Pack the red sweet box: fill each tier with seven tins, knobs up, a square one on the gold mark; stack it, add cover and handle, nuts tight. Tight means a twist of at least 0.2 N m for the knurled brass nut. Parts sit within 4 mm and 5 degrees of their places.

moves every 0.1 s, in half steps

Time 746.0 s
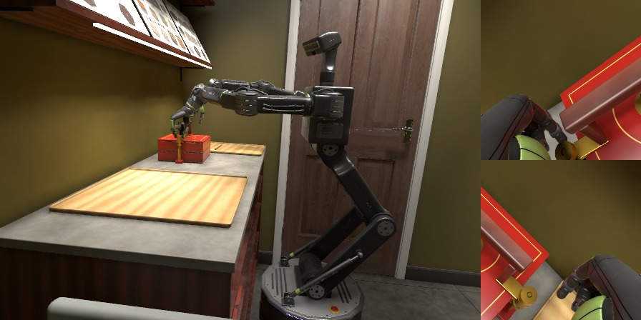C512 R438545663500600500400500491022t515521624i516573625m506543574r490540566l479539559e533499698 L430555596499600499600501496010t513470624i517435625m507456570r491461563l479461556e506513535

Lt496488498i505511497
Lt496487498i505511497
Lt496486498i504512497
Lt498486498i503512497
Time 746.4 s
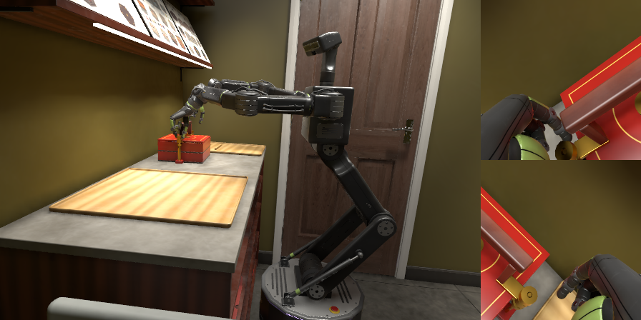C512 R438545663500600500400500491022t515521624i516573625m506543574r490540566l479539559e533499698 L430555596499600499600501496006t505468625i524438625m507456570r491461563l479461556e506513535

Lt500486498i501512497
Lt496497500i503502500
Lt496500500i504499500
Lt496501499i505497500
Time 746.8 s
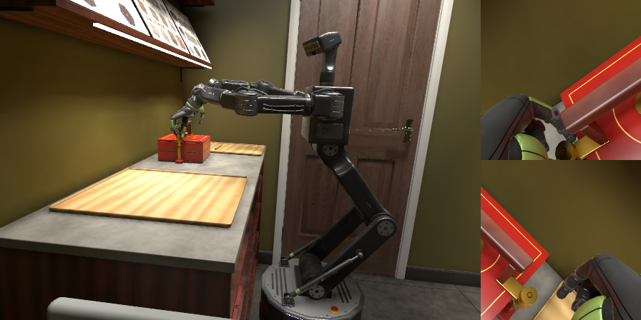C512 R438545663500600500400500491022t515521624i516573625m506543574r490540566l479539559e533499698 L430555596499600499600501496003t500466625i529440625m507456570r491461563l479461556e506513535

Lt499503499i502496500
Lt505506500i496493500
Lt511509500i488492500
Lt515507500i485494500
